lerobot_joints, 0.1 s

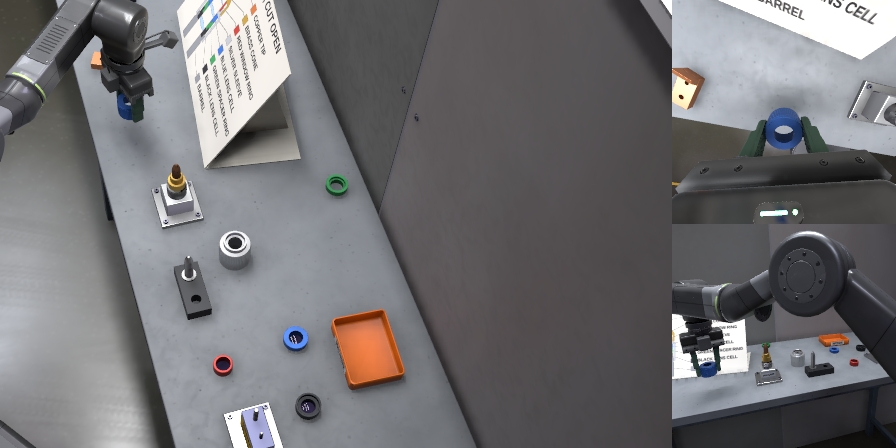R joints -57 60 27 0 93 -149, 505 558 94, 0 0 -100, 44 -90 0, 47. Torso joints 334. Camera 510 -647 1582, 19 51 -84, 98 -18 12
{"j1.pos": -56.7, "j2.pos": 59.9, "j3.pos": 27.5, "j4.pos": -0.1, "j5.pos": 92.7, "j6.pos": -149.3, "grip.pos": 43, "t1.pos": 333.7}

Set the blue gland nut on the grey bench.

{"j1.pos": -56.6, "j2.pos": 60.8, "j3.pos": 30.4, "j4.pos": -0.1, "j5.pos": 88.8, "j6.pos": -149.3, "grip.pos": 33, "t1.pos": 333.7}
